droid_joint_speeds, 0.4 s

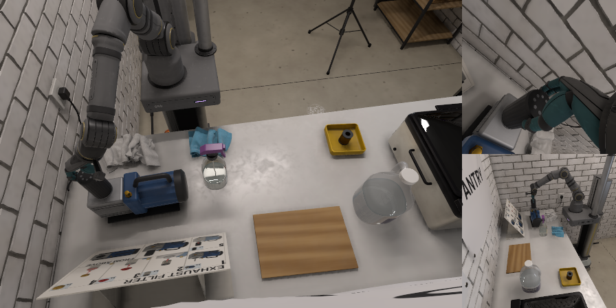R joints 12 29 -3 91 -41 60 103, 491 -217 230, 1 1 -100, -11 -99 -1, 51, tips 12 7 105, 18 70 105, 3 69 105. Torso joints 594. Base. Camera 882 142 923, -51 6 -86, 14 99 -2

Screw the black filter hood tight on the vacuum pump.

[-0.03, 0.35, -0.09, -0.56, 0.30, 0.59, 0.41, 0.36, -0.005, -0.060, 0.007, 0.002, 0.039, 0.005, -0.002, 0.024, 0.004, 0.000, 0.000, 0.000, 0.000]
